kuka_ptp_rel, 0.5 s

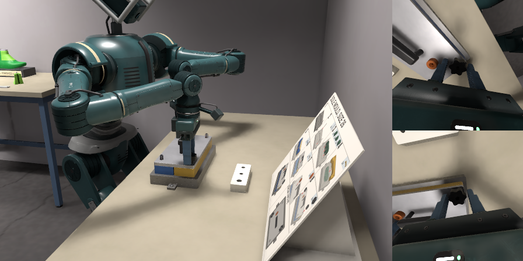R joints 77 50 -76 113 -96 97 44, 417 -200 87, 0 0 -100, 30 -95 0, 46. L joints 86 14 -88 121 -93 93 -23, 284 -9 87, 0 0 -100, -75 66 0, 46. Torso joints 377. Base. Camera 869 -1013 484, -44 84 -33, 89 46 -2

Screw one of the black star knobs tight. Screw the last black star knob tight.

R: PTP_REL {A1 0.73, A2 0.21, A3 -1.16, A4 0.23, A5 -0.05, A6 -0.83, A7 -57.82}
L: PTP_REL {A1 -0.70, A2 -0.06, A3 0.37, A4 -0.12, A5 -0.35, A6 0.55, A7 57.67}
SET_torso({t1 0.8})
